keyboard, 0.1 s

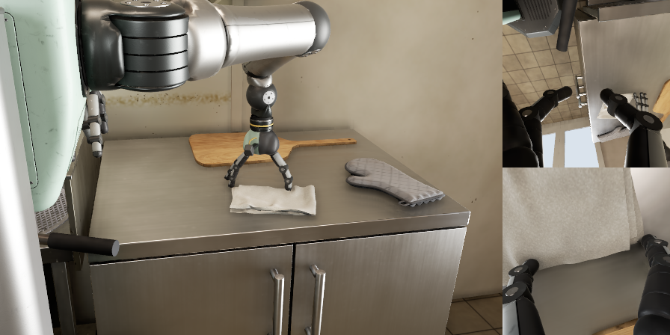R 38 503 1172, 3 100 -1, -95 3 30, 126, tips 0 -71 144, 23 76 146, 0 94 136, -23 95 135. L -275 272 852, 18 97 17, -6 -16 99, 36, tips 0 28 145, 23 -102 130, 0 -26 147, -23 -103 129. Camera 521, 1 37 93, 100 -2 0

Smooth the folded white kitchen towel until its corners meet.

R> r4 x1 thumb 0 2 0
